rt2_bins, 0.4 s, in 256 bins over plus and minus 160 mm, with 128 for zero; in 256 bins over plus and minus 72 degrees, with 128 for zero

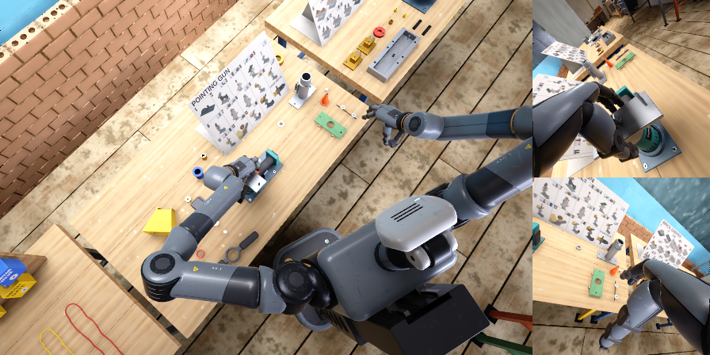R 392 -318 257, 0 0 -100, 100 0 0, 96, tips 17 -13 122, 29 106 123, 6 107 125, -18 107 121. L 486 147 146, 1 -2 -100, -36 93 -2, 72, tips 17 -2 123, 28 -91 125, 6 -90 125, -13 -42 61. Base. Camera 137 259 1302, 26 -14 -96, -48 -88 0

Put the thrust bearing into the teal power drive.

0 128 128 128 128 128 128 0 128 128 128 128 128 128 128 128 128 128 128 128 127 127 138 128 128 128 64 128 127 128 128 129 128 128 128 128 128 129 131 128 128 128
